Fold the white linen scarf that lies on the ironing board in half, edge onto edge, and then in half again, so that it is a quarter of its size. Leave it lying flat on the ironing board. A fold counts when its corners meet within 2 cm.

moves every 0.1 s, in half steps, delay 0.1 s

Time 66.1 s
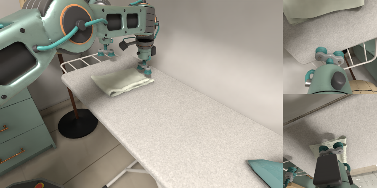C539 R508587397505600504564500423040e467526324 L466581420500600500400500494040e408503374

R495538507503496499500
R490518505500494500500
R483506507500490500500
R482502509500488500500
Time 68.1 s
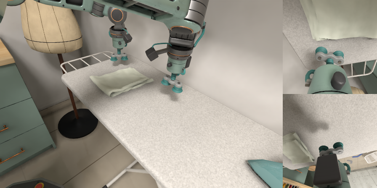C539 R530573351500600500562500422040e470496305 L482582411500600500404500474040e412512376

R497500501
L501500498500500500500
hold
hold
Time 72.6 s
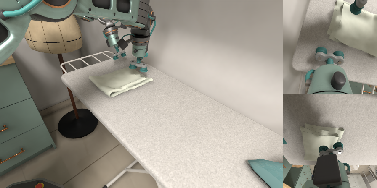C539 R502578388499600500589501455040e463506318 L482584419536587466428503431040e398516399

hold
Re509506499
R492502504500498500500
R467512510500490500500
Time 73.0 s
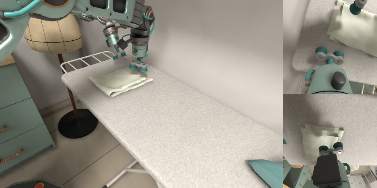C539 R502578388500600501590501455040e464507318 L482584419536587466428503431040e398516399

R448520522499482497500
R438526527499478497500
R443530525500480500500
R463538517500488500500
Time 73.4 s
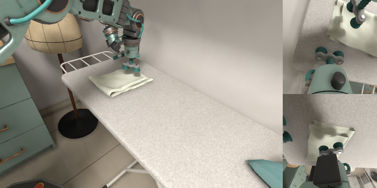C539 R492583392501600500594499467040e459508321 L482584419536587466428503431040e398516399

R482542509500494500500
R495540502
R500532500
R504518499500504500500
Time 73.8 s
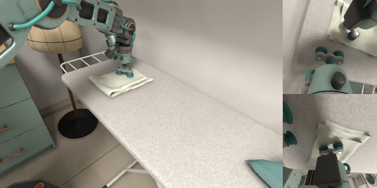C539 R488591394501600500596499471040e458511323 L482584419536587466428503431040e398516399

R509506499500508500500
R511502498500508500500
R511502498500506500500
R509502499500504500500
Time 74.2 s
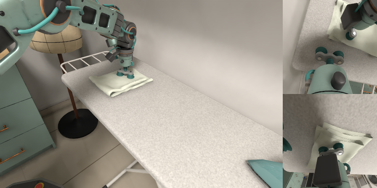C539 R490592394501600500594499467040e459512323 L482584419536587466428503431040e398516399

hold
hold
hold
R500504500
R502506501
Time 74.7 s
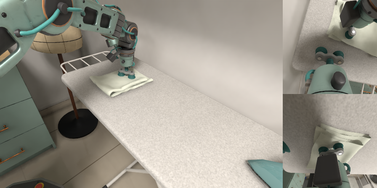C539 R490592393501600500594499466040e459513323 L482584419536587466428503431040e398516399

R504506499500504500500
R509504499500506500500
R511502499499506502500
R511502499499506502500
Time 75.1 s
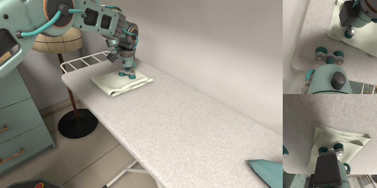C539 R492593393500600500593499463040e460514323 L482584419536587466428503431040e398516399

hold
hold
hold
hold
R503502499502502501500
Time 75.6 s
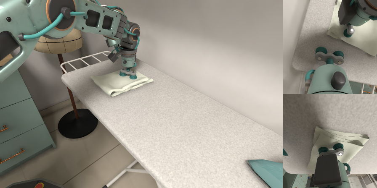C539 R492593393500600500592500461040e460514323 L482584419536587466428503431040e398516399

R504498499
R504480499500502500500
R503462497
R506444487500502500500
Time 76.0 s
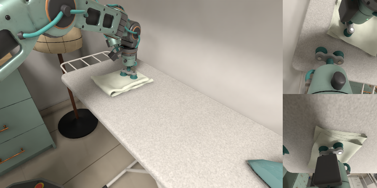C539 R493589393500600500592500460040e460512322 L482584419536587466428503431040e398516399

R511438474500504500500
R522440448500510500500
R530450426500512500500
R536458413499514502500e530434432
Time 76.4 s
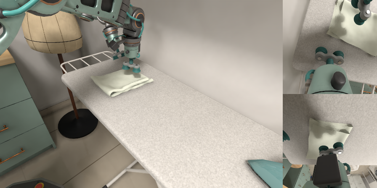C539 R497577384501600500589499455040e462500314 L482584420536587466428503431040e398516399

R536464409499514502500e530442430
R537468405499516502500
R538472403500518500500
R537474399500518500500
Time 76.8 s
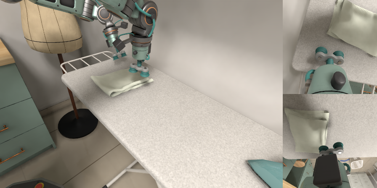C539 R505570364500600501584500445040e468488299 L482584419536587466428503431040e398516399

R535476393497520501500
R533480393497520501500
R532484395499520502500
R532488395500520500500
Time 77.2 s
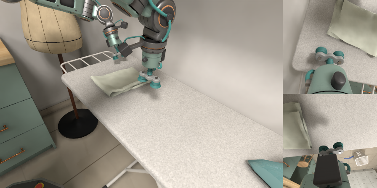C539 R512566342500600501575500434040e471479282 L482584419536587466428503431040e398516399

R530492400498520499500
R518496434498514499500
hold
hold
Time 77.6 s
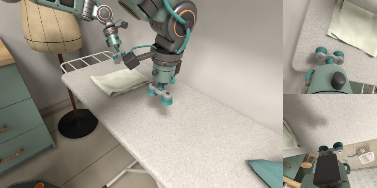C539 R517565328501600501568500427040e473476272 L482584419536587466428503431040e398516399

R499500504
R499500508
R501506547
R504512592499500502500
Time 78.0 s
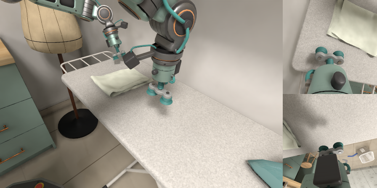C539 R517565332501600500568500427040e473477275 L482583419536587466428503431040e398516399

R503520620
R500522623
R496524617501498498500
R492526614
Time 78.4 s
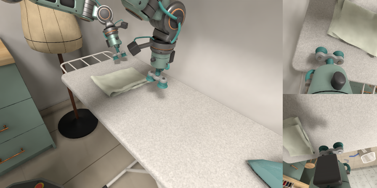C539 R516570357499600499569500427040e473489295 L482584420536587466428503431040e398516399

R489530612
R485534611501500498500
R480534601
R477532591503500497500
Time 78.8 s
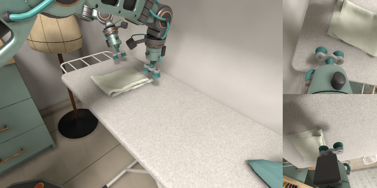C539 R513577379499600499569500427040e469506314 L482584420536587466428503431040e398516399

R477532585506500494500
R477538579506500494500
R482544559
R489550537503500497500
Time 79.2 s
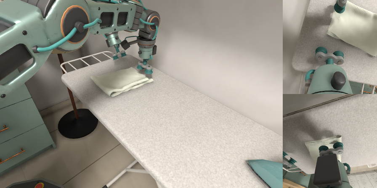C539 R508584395502600502568500427040e465523324 L482584419536587466428503431040e398516399

R497548516
R498542506
R495526502501496498500
R492510506501492498500
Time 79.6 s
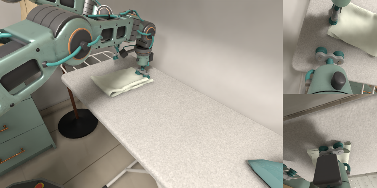C539 R508593397503600503569500428040e465529326 L482584419536587466428503431040e398516399

R489502509500492500500
R489496509500492500500
R492474504
R492452499500494500500
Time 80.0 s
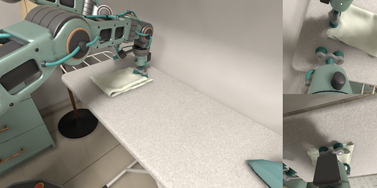C539 R506591398503600503573500431040e463528326 L482584419536587466428503431040e398516399

R470458490497478501500
R444476479495456502500
R428490471494444504500
R428496471494444506500
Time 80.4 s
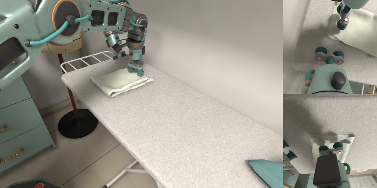C539 R496585395502600501588499453040e460513323 L482584419536587466428503431040e398516399

R454500480496464505500
R484500492
hold
hold
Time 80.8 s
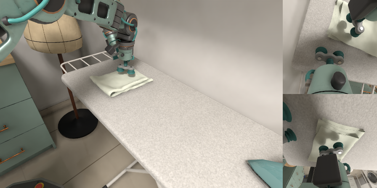C539 R490585392500600500595500468040e459508321 L482584419536587466428503431040e398516399

R500500500500500500500
hold
R500508500500498500500
R499522502500496500500
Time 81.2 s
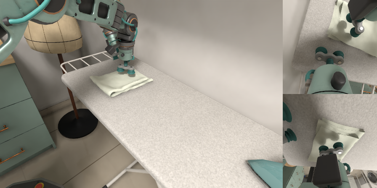C539 R490585392500600500595500468040e459508321 L482584419536587466428503431040e398516399

R499532504500496500500
R497536503500496500500
R499528502
R504514499501502498500
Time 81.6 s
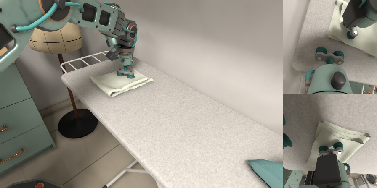C539 R489592393500600500596500471040e459512323 L482584419536587466428503431040e398516399

R508504496501506498500
R510502497500508500500
R511502498499508502500
R511502498500506500500
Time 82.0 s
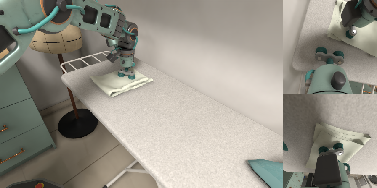C539 R491592393500600500594500466040e460512323 L482584419536587466428503431040e398516399

R510502497500506500500
hold
hold
hold
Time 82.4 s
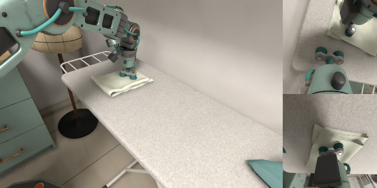C539 R492592392500600500593500464040e461512322 L482584419536587466428503431040e398516399

R500504500
R501506498
R503504497500502500500
R507500498500504500500
R505480498
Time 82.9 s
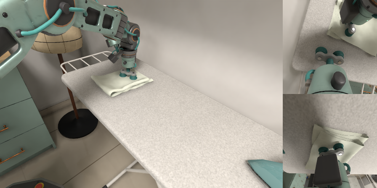C539 R493593392500600500593500463040e461513322 L482584419536587466428503431040e398516399

R503460497
R506442487502504501500
R512434470500506500500
R523438445500510500500
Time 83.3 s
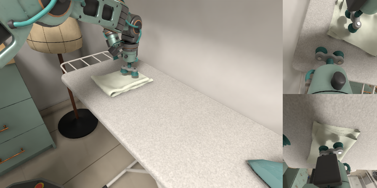C539 R494582389500600500592500460040e461505319 L482584420536587466428503431040e398516399

R533446423499514502500
R540456410499518502500e530438430
R541464404499518502500e529444428
R541470400500518500500e525446426
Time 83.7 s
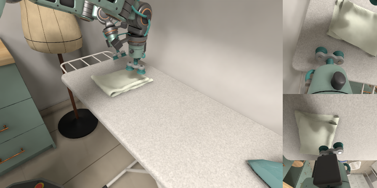C539 R502573372500600501587500450040e466492305 L482584419536587466428503431040e398516399

R540472397500520500500
R540474395500520500500
R541478394497520501500
R542484392497518501500
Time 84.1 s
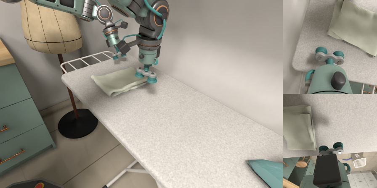C539 R511567350500600501579500439040e470482288 L482584419536587466428503431040e397516399

R540488391497518501500
R540490391500518500500
R535492398500518500500
R523496434
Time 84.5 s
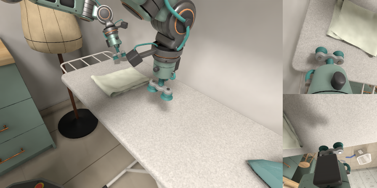C539 R519565328500600501570501429040e473477273 L482584419536587466428503431040e398516399

R508500475497504501500
hold
hold
hold
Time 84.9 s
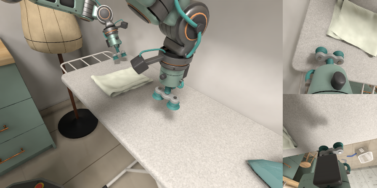C539 R520565325500600500569500428040e473476271 L482584420536587466428503431040e398516399

hold
R501498498
R501498498
hold
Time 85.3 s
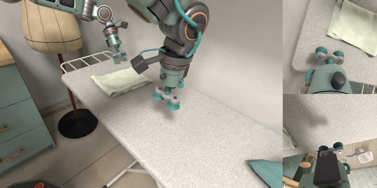C539 R520565325500600500569500428040e473476271 L482584419536587466428503431040e398516399

hold
R481508549500492500500
R462516597501484498500
R453522623501480498500
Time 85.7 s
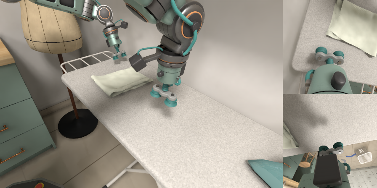C539 R517566334500600500573500432040e472478278 L483583419536587466428503431040e398516399

R453522623500478500500
R455524618500476500500
R455528613500476500500
R453530611502476501500
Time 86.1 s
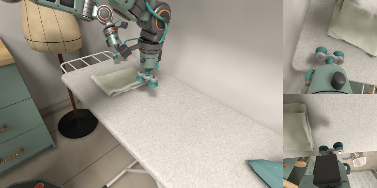C539 R507572359500600499583500444040e468486296 L482584419536587466428503431040e398516399

R455530607503476499500
R455530599501476498500
R458530591501476498500
R459530587502478501500
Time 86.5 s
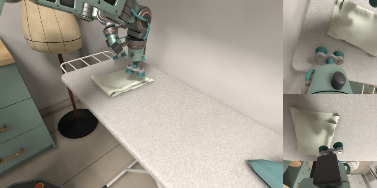C539 R497578380500600499591499459040e463497312 L482584419536587466428503431040e398516399

R462534580502478501500
R471544560503484499500
R484552535501490498500
R495550515
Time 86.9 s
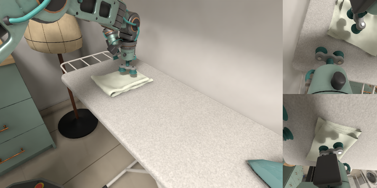C539 R491587392500600500595500470040e459509321 L482584420536587466428503431040e398516399

R499544504
R501526498
R501510498
R503502499500502500500
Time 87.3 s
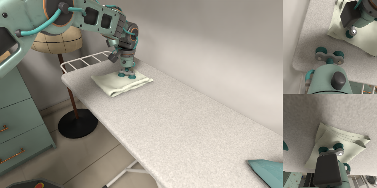C539 R491593393500600500596500471040e460512323 L482584419536587466428503431040e398516399

R505502498500504500500
R508502496500506500500
R508502496
R506498496500504500500
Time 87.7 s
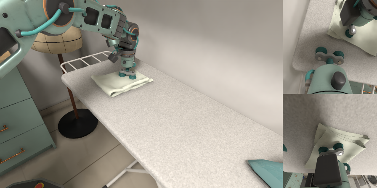C539 R492593393500600500595500468040e460513323 L482584419536587466428503431040e397516399

R503494497
R503494499
hold
R497500501500496500500
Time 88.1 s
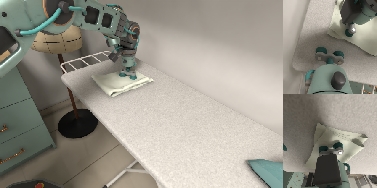C539 R492592392500600500594500467040e460512322 L482584419536587466428503431040e398516399

R493500502500494500500
R490500503500492500500
R489500502500492500500
hold
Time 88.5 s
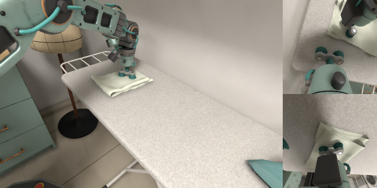C539 R490592393501600500596500472040e460512322 L482584419536587466428503431040e398516399

hold
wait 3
R499500502
hold
hold
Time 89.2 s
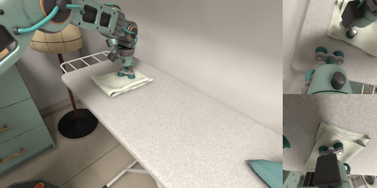C539 R490592393500600500596500472040e459512323 L482584419536587466428503431040e398516399

hold
R500504500
hold
R497504503500496500500
R492502506500494500500
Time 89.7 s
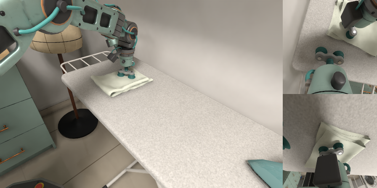C539 R490592393500600500596500473040e459512323 L482584419536587466428503431040e398516399

R490502505500494500500
R492502506500494500500
R494502504
hold
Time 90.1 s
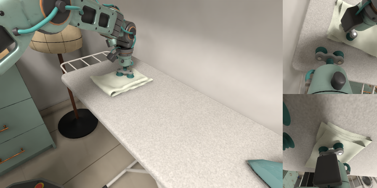C539 R489592394500600500597500477040e458512323 L482584419536587466428503431040e398516399

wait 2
R500504500
hold
R503504497500502500500
R508504496500506500500
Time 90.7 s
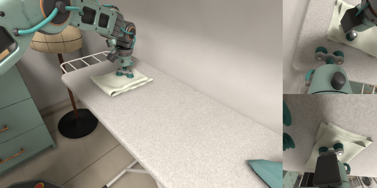C539 R489592394500600500597500477040e459512323 L482584419536587466428503431040e398516399

R510502495500508500500
R512502496500510500500
R513502494500510500500
R513502494500508500500
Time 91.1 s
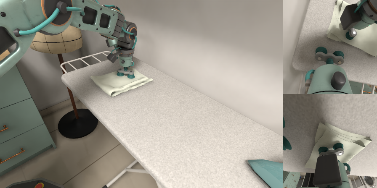C539 R490593394500600500596500471040e460513323 L482584419536587466428503431040e397516399

hold
hold
hold
R503506499
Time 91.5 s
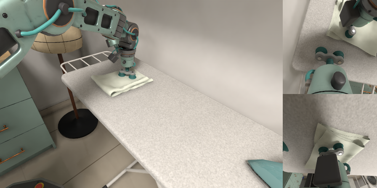C539 R491593393501600500595500469040e460513323 L482584419536587466428503431040e398516399

R504508499500502500500
R507506498499504502500
R508504494499506502500
R510504495500506500500
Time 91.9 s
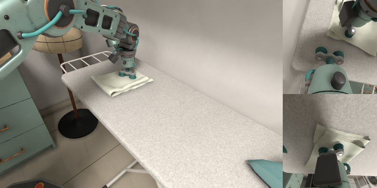C539 R492593393500600500595500467040e461513323 L482584419536587466428503431040e398516399

R510504495500506500500
R508502496500504500500
hold
hold
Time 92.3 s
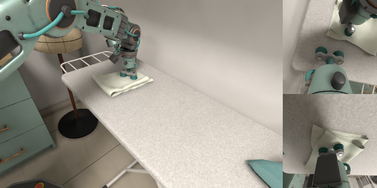C539 R493593392500600500594500465040e461513322 L482584419536587466428503431040e398516399

hold
R503476499
R503452497 L504502499499498502500
R505446493 L514502496502486507500
R505458487500498500500 L524502491504470514500
